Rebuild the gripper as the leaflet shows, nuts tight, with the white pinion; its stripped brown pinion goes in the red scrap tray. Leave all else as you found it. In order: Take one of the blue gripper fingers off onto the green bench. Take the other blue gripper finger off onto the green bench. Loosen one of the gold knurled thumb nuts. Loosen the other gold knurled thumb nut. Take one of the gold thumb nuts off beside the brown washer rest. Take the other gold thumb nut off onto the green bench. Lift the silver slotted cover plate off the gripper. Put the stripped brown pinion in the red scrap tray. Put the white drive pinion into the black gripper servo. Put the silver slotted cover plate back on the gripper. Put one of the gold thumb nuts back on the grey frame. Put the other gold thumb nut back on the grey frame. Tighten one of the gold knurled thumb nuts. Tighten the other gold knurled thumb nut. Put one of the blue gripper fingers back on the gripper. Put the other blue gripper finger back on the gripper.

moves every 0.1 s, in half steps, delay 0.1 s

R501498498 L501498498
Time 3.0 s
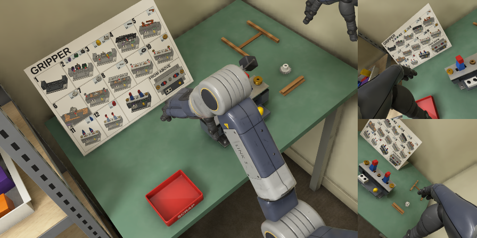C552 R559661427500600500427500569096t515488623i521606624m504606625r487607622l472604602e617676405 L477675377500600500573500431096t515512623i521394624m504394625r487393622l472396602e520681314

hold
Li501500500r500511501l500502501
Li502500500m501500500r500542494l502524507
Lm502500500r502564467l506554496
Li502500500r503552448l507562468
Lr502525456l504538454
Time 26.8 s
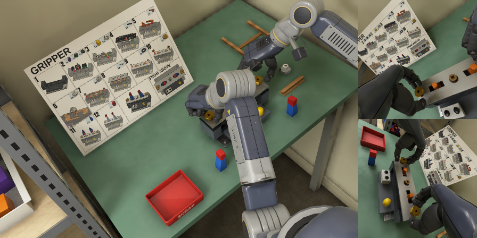C552 R518706433500600500401500515030t515524624i524569625m507569625r491539561l479539555e600688392 L483707406500600500563500422031t515476624i523430625m506430625r490460562l478461557e509694318

R497498495500614500500r500500502 L498498499503616499500r500500502l501500501
R499498497501616498500r500500502l500501503 L498498499500616500500r500500502l500500501
R500500500501616498500l500500502 L500498500501616498500
R500500500501616498500r500501501e429476511 L501500498501616498500
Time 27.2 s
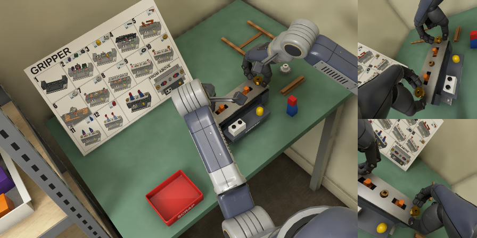C552 R518706433499600499449501586031t515524624i524570625m507570625r491540564l478540558e594694384 L482707406499600500480499402031t515476624i523430625m506430625r490460565l479461559e499692318

R501500498501612498500t500505500i500496500m500496500r500501501l501499501 L501498498501612498500t500496500i500505500m501504500
R501498498501606496500 L499496497501606498500
R499498496501590496500i500496500 L499496496501588498500t500496500i500505500m500504500
R500498494501550498500t500499500i500496500m500496500 L501496496500548500500t500496500i500505500m500505500
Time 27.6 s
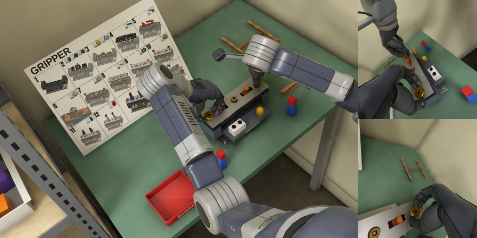C552 R518707434499600500531500595025t515527624i524567625m507567625r491540566l479539560e578688385 L482707407500600501413500451025t515474624i523434625m507433625r490460565l478461559e487677330

Ri500496500 L503496497500514500500i500505500
Ri500496500m500501500 Lt500499500i500500499m500505500
Rt500502500i499500500m500499500 Lt500496499i500503499m500501499
R501498496t500509498i499497499m499496499r499500499l500500499 Lt501489497i499505498m500503498r500499498l501500498
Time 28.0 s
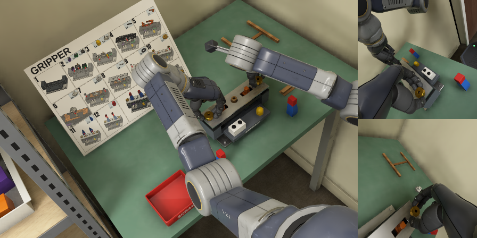C552 R518706433499600501551500586023t515526624i524564625m507566625r491541566l479539560e573685385 L482706406500600501404500471021t515473625i524436626m507437626r490460565l478461559e486670334

Rt501515496i498494498m499493498r499500497l500500497 Lt501482495i499508498m499506497r500500497
Rt501516496i499492498m499492497l501500497 L501498496i499508498m499507497l501500497
Rt501515496i499491498m500491497r500500497 L501496496t502483495i499509498r500500497
Ri499491497r500500497l501501497 Lm500508497r500500497l501500498
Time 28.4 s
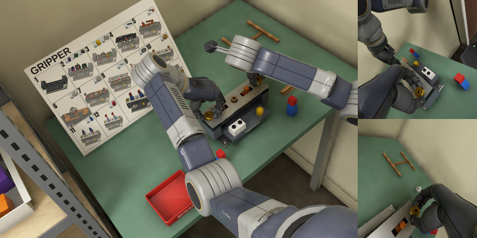C552 R518706433500600500551500586018t515531624i524564625m506565625r490540563l479539557e573685386 L482707406500600500404500471018t515470624i524437625m506437625r490460563l479461557e486671334

Ll501500498
Rr500500497 Lr500500497l500500498
Rr500501497l500500498
R501498498500472500500 L501498496500470500500r500499497l500500498
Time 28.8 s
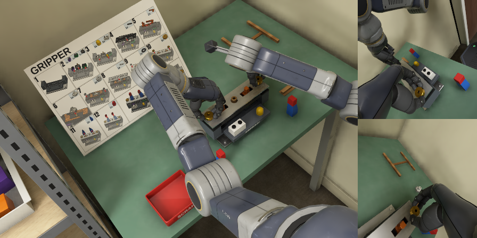C552 R518706433500600500551500586018t515531624i524563625m506564625r490540560l479540554e573685386 L482706406500600500404500471018t515470624i524437626m506437625r490460559l479461554e485671334

R501498498500430500500r500501497l500500498e556526503 L501498496500430500500
R503498497500406500500 L501498496500406500500
R503500497500394500500 L501498496500394500500r499499499l500499499
R501500498500388500500r500501499l500501499 L501498498500388500500e559562454
